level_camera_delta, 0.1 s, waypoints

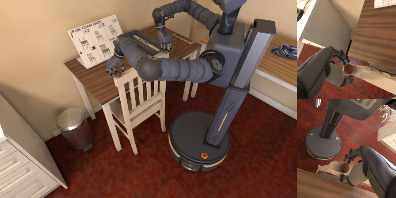R 96 670 1074, -11 98 16, 53 19 -82, 38, tips 15 20 124, 24 73 125, 6 73 125, -10 40 66, -21 39 60. L -193 671 826, 20 98 0, 98 -20 -3, 38, tips 15 -20 124, 24 -74 126, 6 -73 125, -10 -40 66, -21 -40 59. Base. Camera 1641, -2 74 67, 100 2 0

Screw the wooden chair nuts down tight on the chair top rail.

R499501500501418501501t500500500m500501500l500500500 L501500501499420500499t500501500i500499500m500501500r500500500l499500499 B500500500
